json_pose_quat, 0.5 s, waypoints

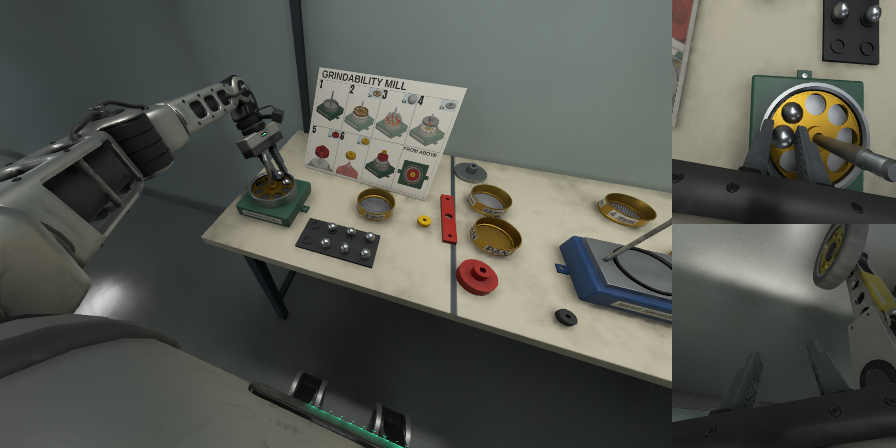R 94 -328 488, 18 11 -98, -50 87 0, 50. L 556 349 885, -8 -42 -90, -99 17 1, 24. Base. Camera 113 25 1272, 61 21 -76, 33 -94 0
{"right": {"position": [0.094, -0.328, 0.488], "rotation": [0.101, -0.258, 0.961, 0.028], "gripper": 0.050}, "left": {"position": [0.556, 0.349, 0.885], "rotation": [0.168, 0.631, -0.744, 0.139], "gripper": 0.024}, "base": [0.000, 0.000, 0.000]}

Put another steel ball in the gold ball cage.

{"right": {"position": [0.095, -0.328, 0.488]}, "left": {"position": [0.557, 0.348, 0.891], "gripper": 0.039}}
